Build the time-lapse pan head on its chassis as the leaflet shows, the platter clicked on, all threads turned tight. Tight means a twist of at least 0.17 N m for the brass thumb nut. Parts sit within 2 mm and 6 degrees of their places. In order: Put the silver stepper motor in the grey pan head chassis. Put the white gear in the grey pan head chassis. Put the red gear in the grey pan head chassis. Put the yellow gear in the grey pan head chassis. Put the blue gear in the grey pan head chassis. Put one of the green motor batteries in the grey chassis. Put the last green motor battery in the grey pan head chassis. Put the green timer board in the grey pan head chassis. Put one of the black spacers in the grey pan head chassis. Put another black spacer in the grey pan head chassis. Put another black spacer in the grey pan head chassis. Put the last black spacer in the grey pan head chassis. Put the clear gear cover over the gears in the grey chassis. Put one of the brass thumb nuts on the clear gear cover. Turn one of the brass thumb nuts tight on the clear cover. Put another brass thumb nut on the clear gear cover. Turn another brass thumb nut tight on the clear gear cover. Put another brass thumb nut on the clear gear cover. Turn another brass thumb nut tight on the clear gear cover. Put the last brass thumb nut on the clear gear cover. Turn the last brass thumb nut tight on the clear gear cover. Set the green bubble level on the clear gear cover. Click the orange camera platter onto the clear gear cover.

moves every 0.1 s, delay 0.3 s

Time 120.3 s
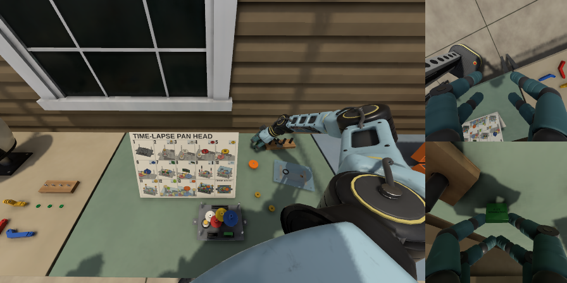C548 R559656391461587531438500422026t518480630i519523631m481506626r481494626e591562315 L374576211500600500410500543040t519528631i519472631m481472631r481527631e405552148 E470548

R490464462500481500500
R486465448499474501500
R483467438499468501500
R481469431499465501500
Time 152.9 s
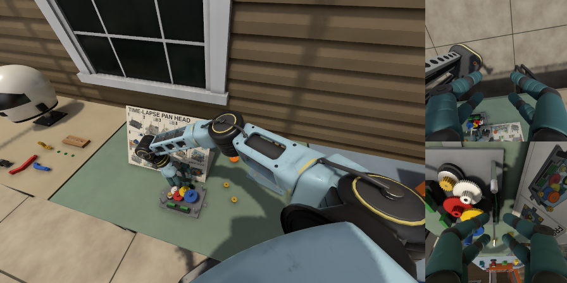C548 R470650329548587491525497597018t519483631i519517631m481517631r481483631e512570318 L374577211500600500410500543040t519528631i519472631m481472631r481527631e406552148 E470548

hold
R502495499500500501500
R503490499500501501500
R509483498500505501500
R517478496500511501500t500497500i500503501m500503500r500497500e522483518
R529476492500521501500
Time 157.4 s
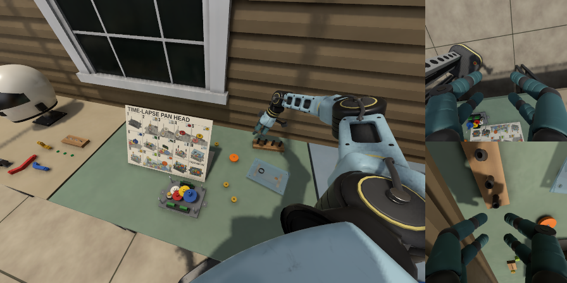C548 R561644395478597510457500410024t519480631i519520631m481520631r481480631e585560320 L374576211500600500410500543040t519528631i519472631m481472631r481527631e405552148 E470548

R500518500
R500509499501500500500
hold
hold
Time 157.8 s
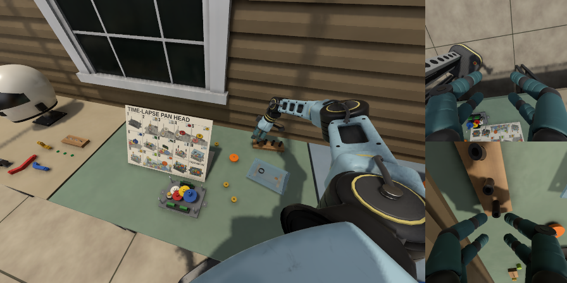C548 R561652395478597510457499410024t519480631i519520631m481520631r481480631e581565322 L374576211500600500410500543040t519528631i519472631m481472631r481527631e405552148 E470548

Rt500506500i500495500m500494500r500505500
hold
Rt500506500m500494500r500505500
Rt500505500i500495500m500495500r500505500
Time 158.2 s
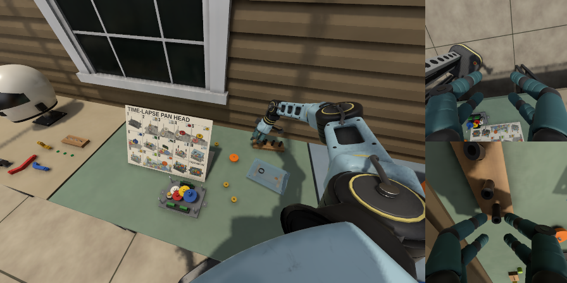C548 R560654395478597510457500410022t519481631i519519631m481519631r481481631e580565322 L374576211500600500410500543040t519528631i519472631m481472631r481527631e405552148 E470548

Rt500502500i500499500m500498500r500501500
Rt500505498i500494498m500493497r500506498
Rt500508496i500489495m500488495r500511495
Rt500510496i500485494m500486494r500514494
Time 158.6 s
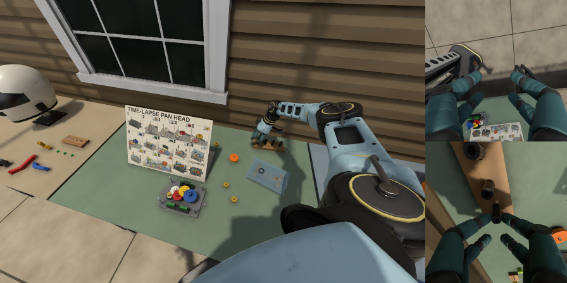C548 R560654395478597510457500410011t519487632i519514631m481513631r481486631e581565322 L374576211500600500410500543040t519528631i519472631m481472631r481527631e405552148 E470548

hold
hold
R500495499i500486494
R500489499
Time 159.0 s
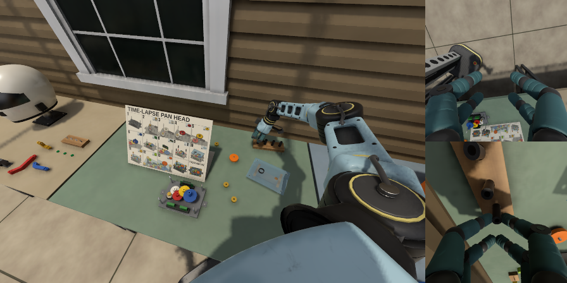C548 R560654395478597510457500410008t519489630i519513630m481505628r481493628e581565322 L374576211500600500410500543040t519528631i519472631m481472631r481527631e405552148 E470548

R500479499e507486499
R500469498
R497462494
R491460488
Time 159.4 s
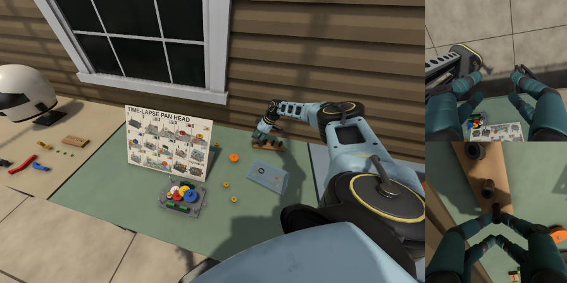C548 R560651395478597510457500410008t519489631i519513630m481505628r481493628e582563321 L374576211500600500410500543040t519528631i519472631m481472631r481527631e405552148 E470548

R482465479500499500500
R473472469
R463482459499498500500
R455490451499497501500
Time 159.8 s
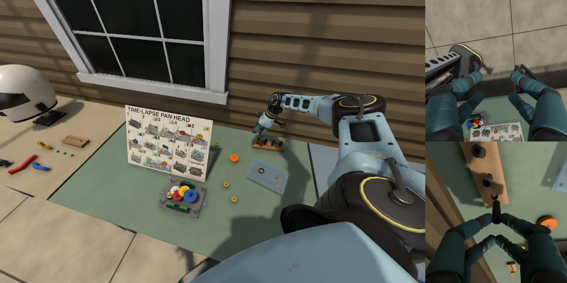C548 R558639392479597511457501410008t519489631i519513630m481505628r481493628e589556318 L374576211500600500410500543040t519528631i519472631m481472631r481527631e405552148 E470548

R451496446499497501500
R449498444499497501500
R448499443
R448499442499497500500
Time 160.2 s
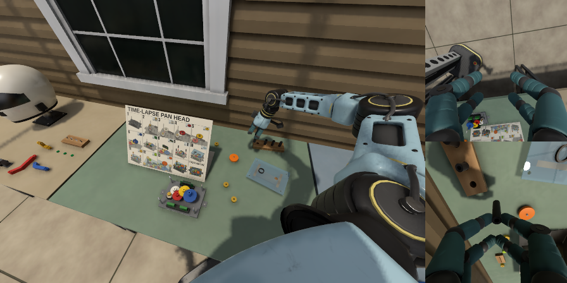C548 R546634380479597511459501409008t519489631i519513630m481505628r481493628e596554312 L374576211500600500410500543040t519528631i519472631m481472631r481527631e405552148 E470548

R448499442
R448499443499497500500e490497511
R447499445499497501500e482496517
R444499448499497501500
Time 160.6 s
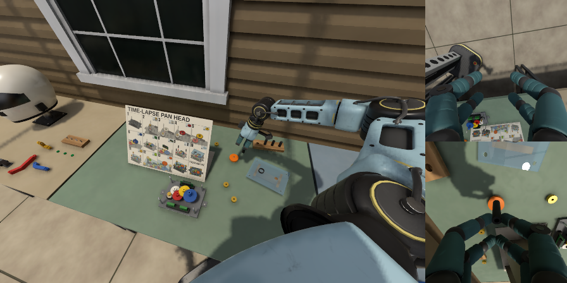C548 R529634361478597510462501408008t519489631i519513630m481505628r481493628e596554311 L374576211500600500410500543040t519528631i519472631m481472631r481527631e405552149 E470548

R441499453499497501500
R438499457
R435499462500497501500
R433498465500497501500e438498529
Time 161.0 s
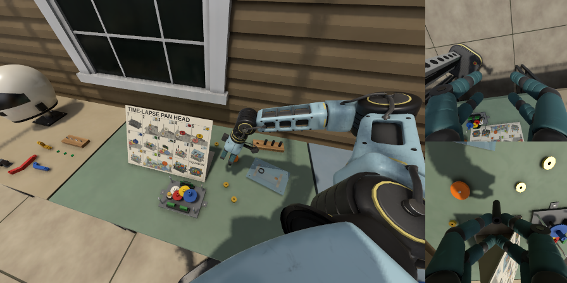C548 R510634344478597509464501407008t519489631i519513630m481505628r481493628e589553318 L374576211500600500410500543040t519528631i519472631m481472631r481527631e405552149 E470548

R432498467500497501500e432498525
R431498467e429499520
R431499467500497501500
R431498468
